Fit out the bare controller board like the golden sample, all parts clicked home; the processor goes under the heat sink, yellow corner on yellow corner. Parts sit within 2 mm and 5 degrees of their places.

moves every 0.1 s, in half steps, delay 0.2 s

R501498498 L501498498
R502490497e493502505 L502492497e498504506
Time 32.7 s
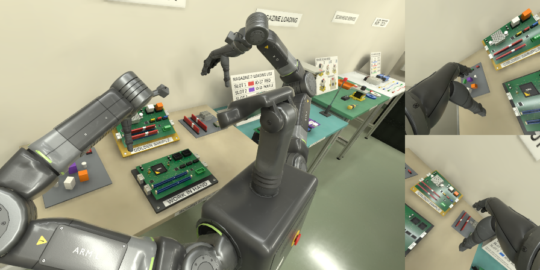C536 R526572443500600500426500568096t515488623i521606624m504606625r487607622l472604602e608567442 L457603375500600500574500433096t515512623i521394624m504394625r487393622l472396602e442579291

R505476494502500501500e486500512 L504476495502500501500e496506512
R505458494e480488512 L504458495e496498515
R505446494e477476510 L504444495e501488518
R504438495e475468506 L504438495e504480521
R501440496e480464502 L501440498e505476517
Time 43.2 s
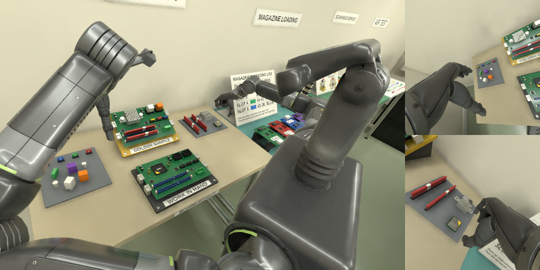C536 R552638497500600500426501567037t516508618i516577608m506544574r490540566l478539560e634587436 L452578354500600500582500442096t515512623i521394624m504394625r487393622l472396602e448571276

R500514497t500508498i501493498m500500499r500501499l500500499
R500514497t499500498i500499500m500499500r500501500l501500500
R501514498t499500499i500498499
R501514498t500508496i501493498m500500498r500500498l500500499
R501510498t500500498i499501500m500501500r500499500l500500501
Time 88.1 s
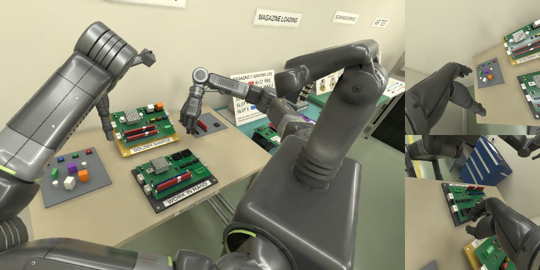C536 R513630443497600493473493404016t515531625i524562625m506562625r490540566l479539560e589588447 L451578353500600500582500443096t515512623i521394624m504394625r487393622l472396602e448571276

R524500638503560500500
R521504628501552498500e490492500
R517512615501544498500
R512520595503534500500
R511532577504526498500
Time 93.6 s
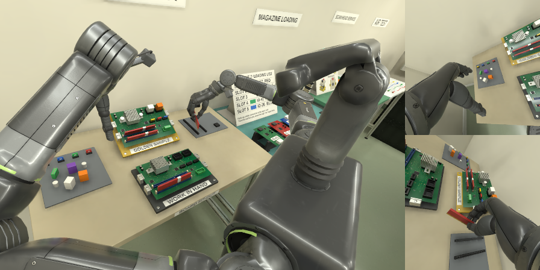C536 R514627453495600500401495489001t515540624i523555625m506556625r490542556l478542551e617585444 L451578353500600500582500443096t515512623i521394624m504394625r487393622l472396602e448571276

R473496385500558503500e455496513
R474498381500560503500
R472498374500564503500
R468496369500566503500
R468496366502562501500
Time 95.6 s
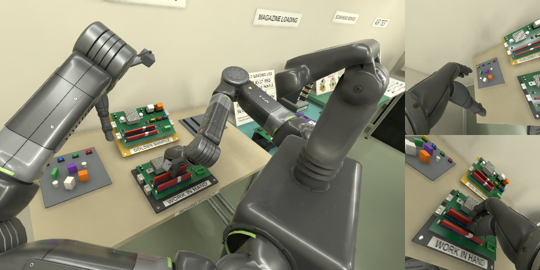C536 R498639381496600506440493579001t515540624i524555625m506556625r490543556l478542551e542569428 L451578353500600500582500442096t515512623i521394624m504394625r487393622l472396602e448571276

hold
R504498501
R505500504
hold
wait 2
R504500498504502495500e490486490
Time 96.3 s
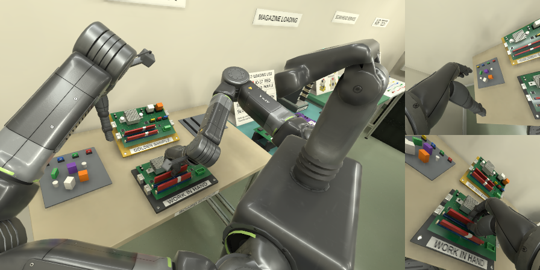C536 R498639381496600506440493579001t515540624i524555625m506556625r490543556l478542551e542570428 L451578353501600500582500442096t515512623i521394624m504394625r487393622l472396602e448571276

R504502498507502491500e482480481
R503506500507502491500e482482481
R502508501504500495500e490488487
R502506501e497494495
R500502500e498492496
R498502496e495500496
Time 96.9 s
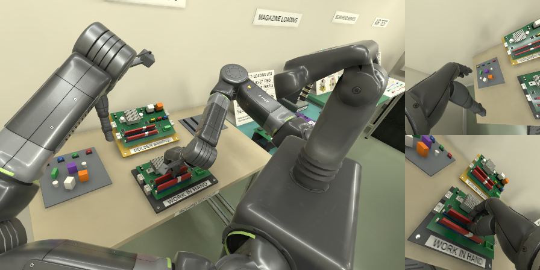C536 R499641382501599510440493580001t515540624i524555625m506556625r490543556l478542551e539566425 L451578353501600500582500443096t515512623i521394624m504394625r487393622l472396602e448571277

R495502493499500502500
R498502496498500503500
R500500500496500505500
R506500502495500506500
R506502502495500506500
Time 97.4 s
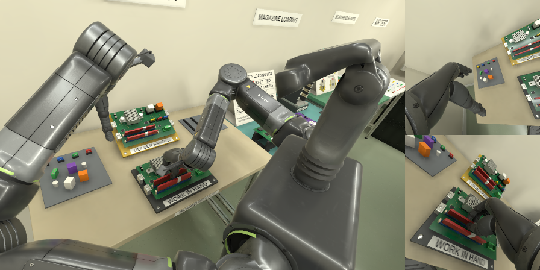C536 R498642381500600509440493580001t515540624i524555625m506556625r490543556l478542551e539567425 L451578353501600500582500442096t515512623i521394624m504394625r487393622l472396602e448571276

R506502502496500505500
hold
hold
hold
Rt504526488i497488495m499487493
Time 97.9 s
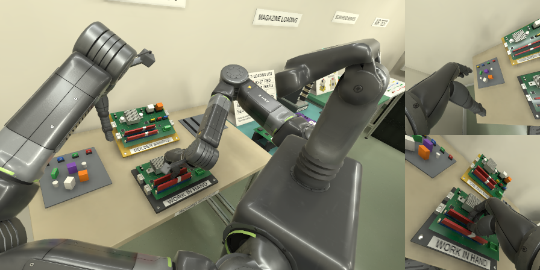C536 R498642381497600506440493580001t515540624i524555625m506556625r490543556l478542551e541567426 L451578353501600500582500443096t515512623i521394624m504394625r487393622l472396602e448571276

Rt506534483i496483493m499484491
R503502500t506535482m500483490
R503508500
R503512500
R504516501
R504520501
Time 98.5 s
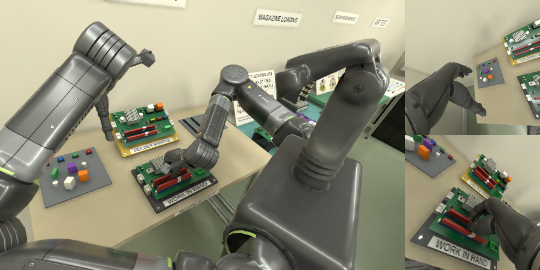C536 R498643381496600506440493580000t515540624i525555625m504555624r490543556l478542551e540568426 L451578353500600500582500442096t515512623i521394624m504394625r487393622l472396602e448571276

R504524501m502484491
Rt506535481i495483492m502485492
hold
R506514502
R504506501
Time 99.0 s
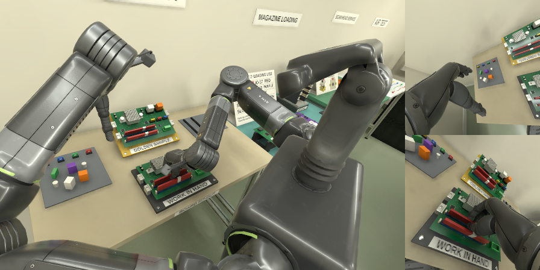C536 R498643381495600507440492580000t514540624i527554625m501555624r490543556l478542551e540569426 L451578353500600500582500442096t515512623i521394624m504394625r487393622l472396602e448571276

R504498501
R504492501
R504492501
hold
Rt505536481i491485493
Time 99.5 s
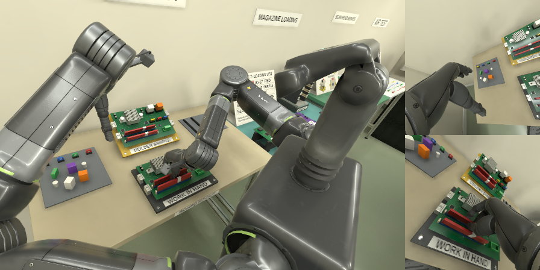C536 R498643381497600506440493580000t515540624i529554625m501555624r490543556l478542551e541568427 L451578353501600500582499443096t515512623i521394624m504394625r487393622l472396602e448571276

hold
hold
R504496501t503519493i499491497m504491496
Rt501499500i504498499m500499499
R503498502t501498500i504500500m499500500
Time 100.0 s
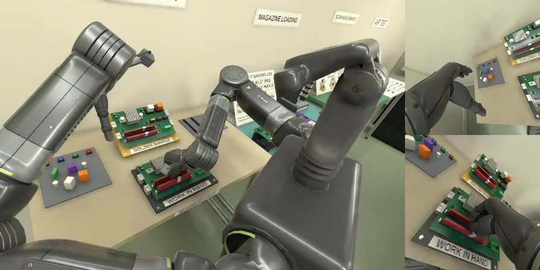C536 R498643381497600506440493580000t514541624i522555626m501556625r490543556l478542551e541568427 L451578353501600500582500443096t515512623i521394624m504394625r487393622l472396602e448571276

R502494501t500498500i502501500m499501500
R503478500t500499500i501502500m499502500e504482498
R501460498t500498500i501503500m500503500e511468499
R501450498t500494500i499505500m502506500r500498504l500499501
R503452500t500495500i498504500r500499503l501498505
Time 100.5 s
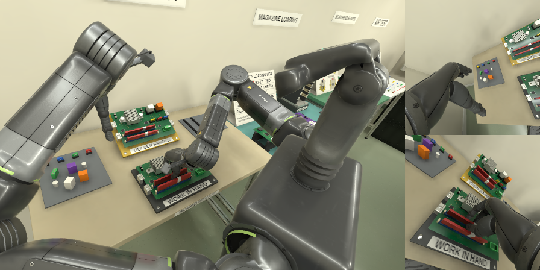C536 R498640381497600506440493580005t515537625i527557626m501558625r490543556l478542551e542565427 L451578353501600500582500443096t515512623i521394624m504394625r487393622l472396602e448571277

R503468500i497502500m504503500r500498507l500498504
Rm503499500l501499506
Rr500500504
Ri499500500m502499500r500500502l501499504
Rr500500502l500500502
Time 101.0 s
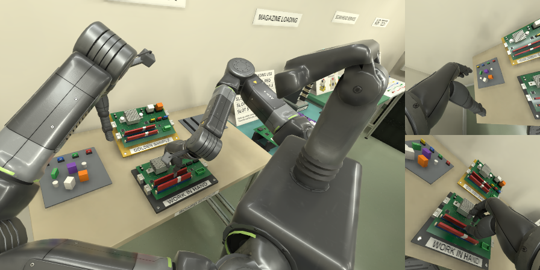C536 R498633381497600506440493580014t515532625i524561626m505562625r490540563l478539557e543561427 L451578353500600500582500442096t515512623i521394624m504394625r487393622l472396602e448571276

R503486500m501500500
R503462500
R503434502
R506414505
R514406524498496499500e560450517
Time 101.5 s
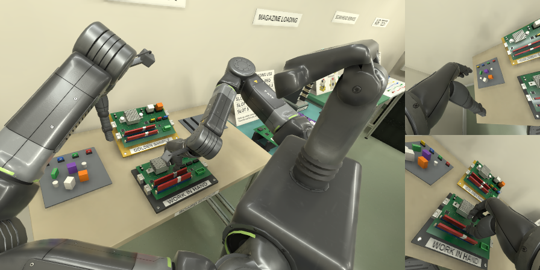C536 R498629381497600506440493580014t515532625i524561626m506562625r490541565l478539559e546558427 L451578353501600500582500442096t515512623i521394624m504394625r487393622l472396602e448571276

R529404553498490499500e604458543
R545416586497484498500e642484563
R559436607497480498500e667516569
R562456615495480496500e676538561
R563466621495478496500e679552544
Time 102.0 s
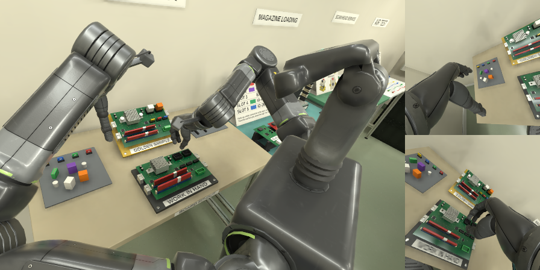C536 R504607393497600505435495575014t515532625i524561626m506562625r490541566l478539559e572552438 L451578353501600500582500442096t515512623i521394624m504394625r487393622l472396602e448571276

R561472617497478498500
R559476612497480498500
R557476606498482499500
R550478595498486499500
R543480582500490497500
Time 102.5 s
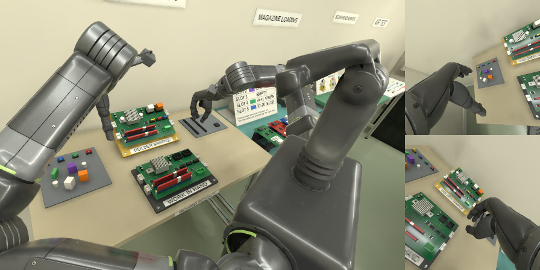C536 R519600422499600500422499563014t515532625i524561626m506562625r490541566l478539559e610566444 L451578353500600500582500442096t515512623i521394624m504394625r487393622l472396602e448571276

R537484570500494497500
R530486556501496498500
R524490544
R516492528
R509494512
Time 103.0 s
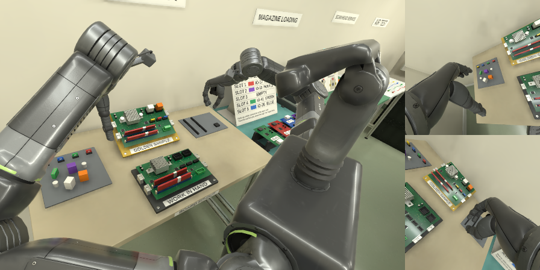C536 R528596440500600500418500557014t515532625i524561626m506562625r490541566l478539559e623573441 L451578353500600500582500442096t515512623i521394624m504394625r487393622l472396602e448571276

hold
hold
hold
R500498497
hold
R498498496
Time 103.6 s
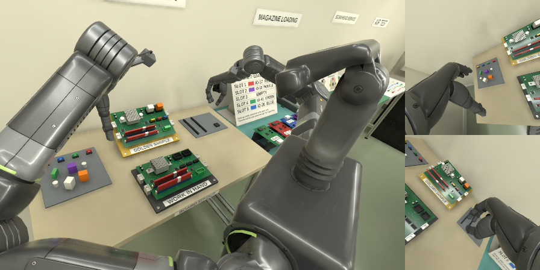C536 R530596443500600500418500557014t515532625i524561626m506562625r490541566l478539559e624574441 L451578353500600500582500442096t515512623i521394624m504394625r487393622l472396602e448571276

R497498495
hold
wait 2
B500500499
B500501490
B500502474
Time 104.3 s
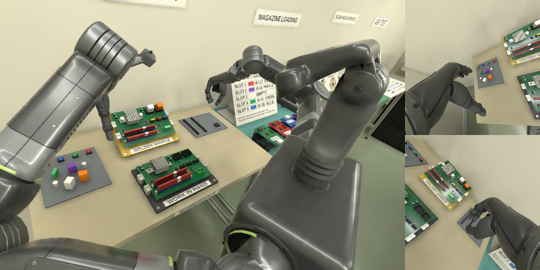C536 R530596443500600500418500558014t515532625i524561626m506562625r490541566l478539559e623573441 L451578354500600500582500442096t515512623i521394624m504394625r487393622l472396602e448571277

B499503456
B499503443
B499503435
B499504435
B499504440
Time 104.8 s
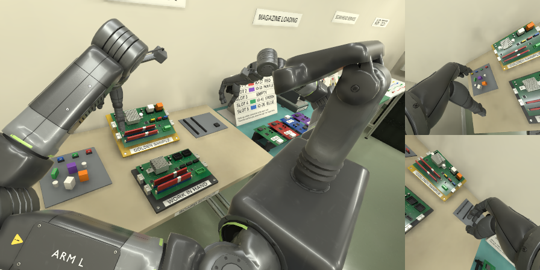C536 R549596446500600500428500570014t515532625i524561626m506562625r490541566l478539559e642573429 L458578370500600500572500430096t515512623i521394624m504394625r487393622l472396602e442571295

B500503451
B500502468
hold
hold
hold
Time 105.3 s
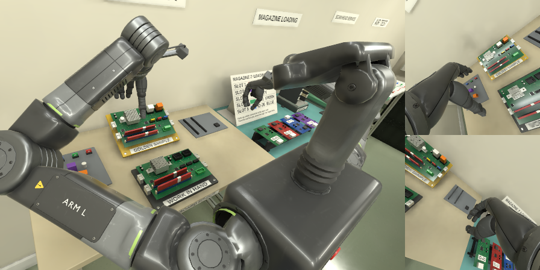C536 R568596446500600500439500580014t515532625i524561626m506562625r490541566l478539559e657573415 L467578384500600500561500420096t515512623i521394624m504394625r487393622l472396602e440571312

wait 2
Lm500502500
Li498500500m500519499r500511501l500502501
Li496500500m500544485r500542494l502524507
Li495500500m501556462r502564467l506554496
Lm502542456r503552448l507562468
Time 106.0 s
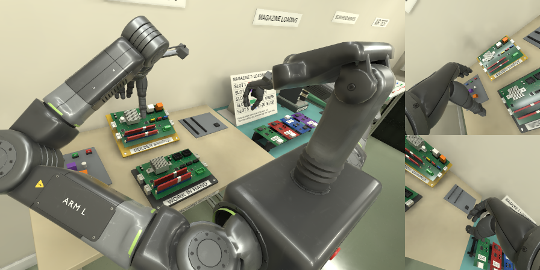C536 R568596446500600500439500579014t515532625i524561626m506562625r490541566l478539559e657573416 L467578384500600500561500421096t515512623i520394624m504405625r487400622l472397603e440571311

Li498500500m502519468r502525453l504539454
hold
Lm501501493r500500493l500499484
Li500501500m500500495r500499497l501500495
L488510499t500494501i500506501l501500497e497496488
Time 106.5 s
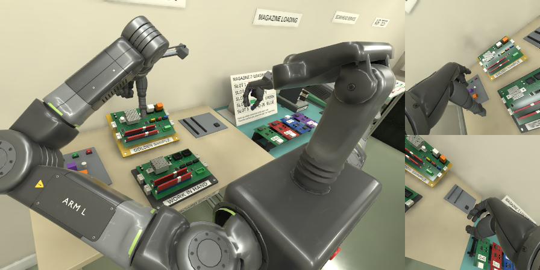C536 R568596446500600500439500579014t515532625i524561626m506562625r490541566l478539559e657573416 L467578384500600500561500421072t515512623i516395624m506456579r490460568l478461564e440571311

L469528501t500489501i500511501e488498463
L448550502t500488501i500514501e483500444
L429568503502500501500t500487500i500514500l500500499e482522442
L414584506t499487500i499513500e482542445
L403596508504500501500t499487500i499513500e485560450
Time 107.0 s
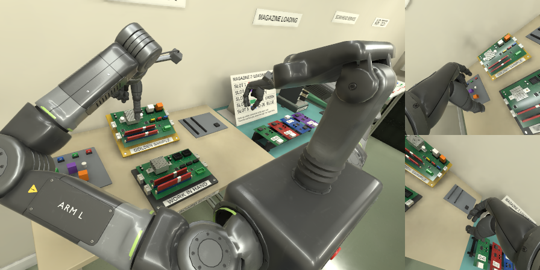C536 R568596446500600500439500579014t515532625i524561626m506562625r490541566l478539559e657574416 L460584385500600499561499421054t515501624i516408625m506456574r490460566l479461560e437572303

L397600508t500486500i500513500e489568453
L394604509503500502500t500488500i500512500
L399604509505500504500t500490500i500511500
L403604508t500492500i500504500
L414600506t500499500
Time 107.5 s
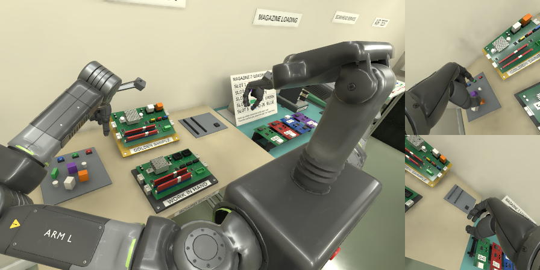C536 R568596446500600500439500579014t515532625i524561626m506562625r490541566l478539559e657573416 L436608387499600501561501420024t515481624i515428625m506456574r490460566l478461560e435587292

L427594506503500502500t501490498i501513497m500500499r500500499l500500499
L445586505t501499500i500503500m500500501r500501500l501500500
L459578504503500502500t501492499i501506499m500500499r500500499
L475564503t502479494i503517494m500500498r500500498l501500498e502520497
L486552502t500497500i500502500m500499500r500499500l500501500
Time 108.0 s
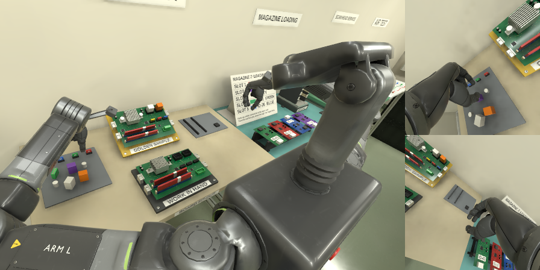C536 R568596446500600500439500579014t515532625i524561626m506562625r490541566l478539559e657573416 L417632389498600503560504420011t515473624i516437624m506457574r490460566l479461559e436596289

L493534499t499506502i498492502m500500501r500500501l500500501
L498516499
hold
Lt500502500
Li500499500
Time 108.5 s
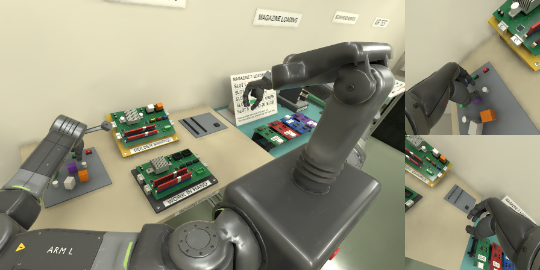C536 R568596446500600500439500579014t515532625i524561626m506562625r490541566l478539559e657573416 L414642389497600504560505420012t515472625i515435625m506456574r490460566l479461560e436599289

hold
hold
L501496498
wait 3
L507512501
L513528505
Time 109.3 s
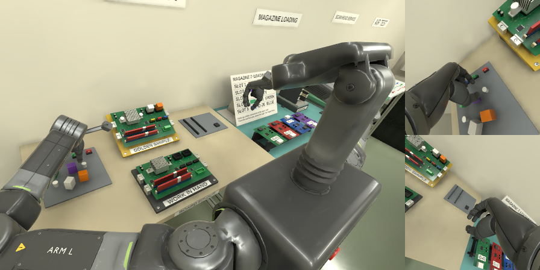C536 R568596446500600500439500579014t515532625i524561626m506562625r490541566l478539559e657573416 L415642389497600504560505420013t515473624i515433625m506456574r490460566l479461560e436599289

L517542508
L511542506
L504538501502498501500
L501526498
L501514498
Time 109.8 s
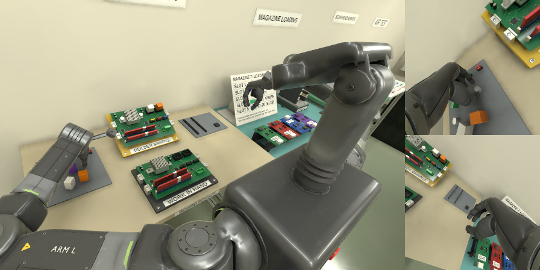C536 R568596446500600500439500579014t515532625i524561626m506562625r490541566l478539559e657573416 L417651391497600504561505421013t515473624i515433625m506456574r490460566l479461560e437603290

L500504500500500500500
hold
hold
hold
Lt500495500i500505500
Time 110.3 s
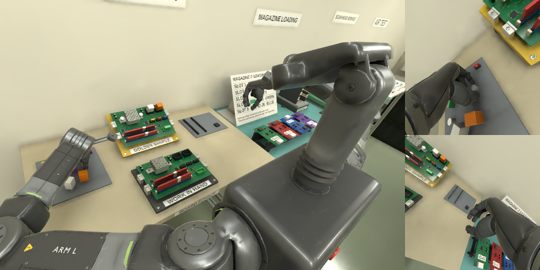C536 R568596446500600500439500579014t515532625i524561626m506562625r490541566l478539559e657573416 L417653391497600504561505421013t515473624i515433625m506456574r490460566l479461560e437604290

hold
Lt500495500i500505500
Lt500496500i501505500
Lt500496500i501505500
Lt500496500i501505500
Lt500499499i500502499
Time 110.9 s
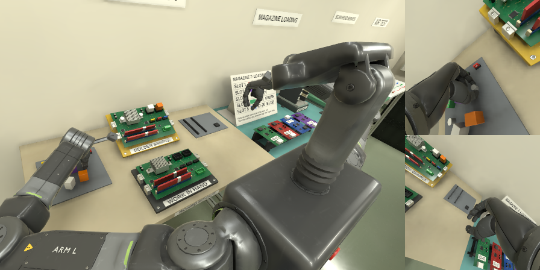C536 R568596446500600500439500579014t515532625i524561626m506562625r490541566l478539559e657573416 L417653391497600504561505421004t515467625i516440626m506456574r490460566l479461560e437604290

Lt501495498i501506498m500500499r500500499l500500499
Lt501490496i501510496m500500497r500500497l500500497
Li501509497l501500497
Lm500500497r500500497
Lm500500497r500500497l501499497
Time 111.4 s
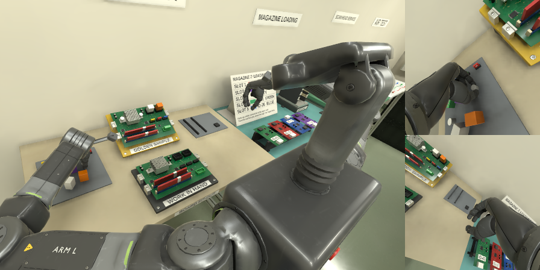C536 R568596446500600500439500579014t515532625i524561626m506562625r490541566l478539559e657573416 L417653391497600504561505421001t515465624i516442625m506456572r490460564l479461558e437604290

Lt501491498m500500497
Lm500500497r500500497
Lm500500497r500500497l500500498
L501494498
L501476498m500500497r500499497l500500498
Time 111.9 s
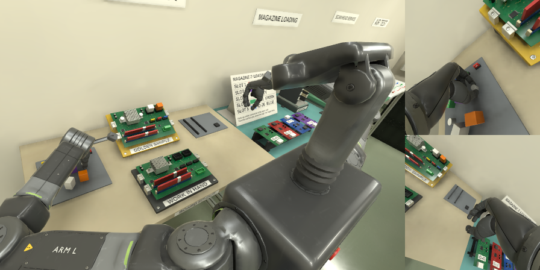C536 R568596446500600500439500579014t515532625i524561626m506562625r490541566l478539559e657573416 L417653391497600504561505421002t515465624i516442625m506456568r490460560l479460554e437604290

L502454497
L508428496e493466499
L524414496m500499498r500499499l500499499
L558412494
L596426491
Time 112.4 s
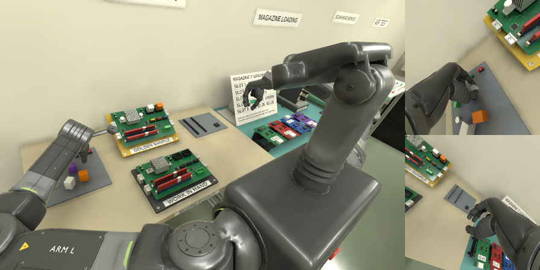C536 R568596446500600500439500579014t515532625i524561626m506562625r490541566l478539559e657573416 L419641391497600504561505421002t515465624i516442625m507456565r490459557l479460552e436598290

L625450489m500500499r499499499l500499499
L641470489
L647488488
L640498490e505506545
L627506490e509506553
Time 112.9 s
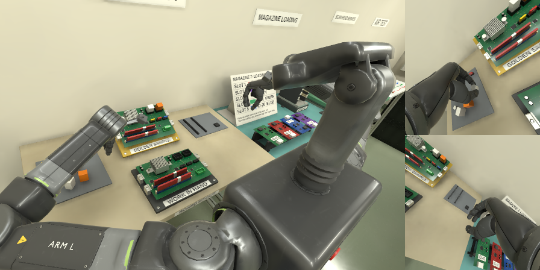C536 R568596446500600500439500579014t515532625i524561626m506562625r490541566l478539559e657573416 L448630389496600505561506421002t515465624i516442625m507455563r490458556l478458551e436596293

L611510491e511508554
L594516490
L575522492
L552526495
L531528496
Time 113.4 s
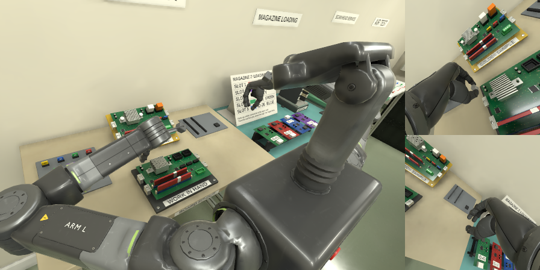C536 R568596446500600500439500579014t515532625i524561626m506562625r490541566l478539559e657573416 L474633387497600504561506421002t515465624i516442625m507455563r490458556l478458551e439599306

L514524495
L502516497
L498506499
hold
L500500497
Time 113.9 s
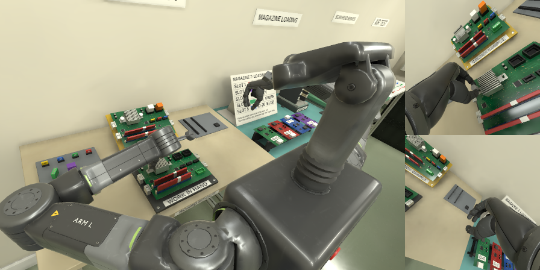C536 R568596446500600500439500579014t515532625i524561626m506562625r490541566l478539559e657573416 L478638387497600504561505421002t515465624i516442625m507455563r490458556l478458551e440602308

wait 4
L497500498
hold
hold
L500498497
hold
hold
L498500499
L497502498
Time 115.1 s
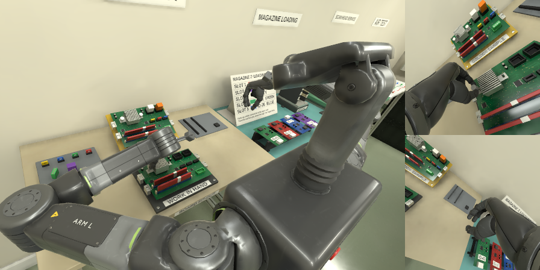C536 R568596446500600500439500579014t515532625i524561626m506562625r490541566l478539559e657573416 L478638386497600504561505421002t515465624i516442625m507455563r490458556l478458551e440603307

L497506498t502491497r500499500
L497508498
L500508497
L500506497
L500506497
L498506499
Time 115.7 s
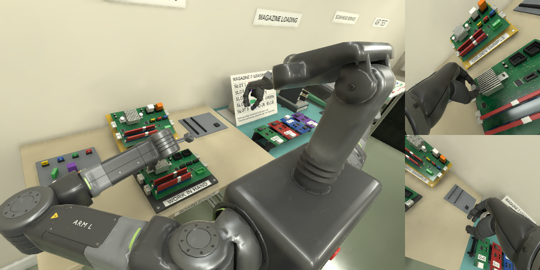C536 R568596446500600500439500579014t515532625i524561626m506562625r490541566l478539559e657573416 L477640386497600504561505421002t515465624i516442625m507455563r490457556l478458551e440604307

hold
hold
hold
Lt502488496i502511496
L500500497t503480492i504519492m500500501r500500501l501501501
L500504497t503475489i504524489
